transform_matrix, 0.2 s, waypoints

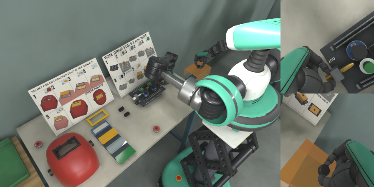R 397 -226 152, 0 0 -100, 100 9 0, 10, tips 16 29 124, 16 63 125, 7 45 63, -10 43 56, -22 42 51. L 503 16 69, 64 10 -76, 76 6 65, 5, tips 15 -32 124, 16 -59 125, 7 -45 63, -10 -43 56, -22 -42 51. Base. Camera -216 739 1032, 54 -41 -73, -61 -79 0
right matrix: -0.093 0.996 0.000 0.397 0.996 0.093 0.003 -0.226 0.003 0.001 -1.000 0.152; gripper: 0.010; thumb: 0.016 0.029 0.124; index: 0.016 0.063 0.125; middle: 0.007 0.045 0.063; ring: -0.010 0.043 0.056; little: -0.022 0.042 0.051
left matrix: -0.112 0.761 0.639 0.503 0.993 0.061 0.101 0.016 0.038 0.646 -0.762 0.069; gripper: 0.005; thumb: 0.015 -0.032 0.124; index: 0.016 -0.059 0.125; middle: 0.007 -0.045 0.063; ring: -0.010 -0.043 0.056; little: -0.022 -0.042 0.051
base: 0.000 0.000 0.000

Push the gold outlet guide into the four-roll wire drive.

right matrix: -0.093 0.996 0.001 0.397 0.996 0.093 0.002 -0.226 0.002 0.001 -1.000 0.153; gripper: 0.000; thumb: 0.019 0.047 0.119; index: 0.018 0.045 0.119; ring: -0.010 0.044 0.055
left matrix: -0.114 0.762 0.638 0.502 0.993 0.061 0.104 0.021 0.040 0.645 -0.763 0.068; gripper: 0.000; thumb: 0.017 -0.043 0.121; index: 0.017 -0.049 0.122; middle: 0.007 -0.045 0.062; ring: -0.011 -0.042 0.056; little: -0.021 -0.041 0.051
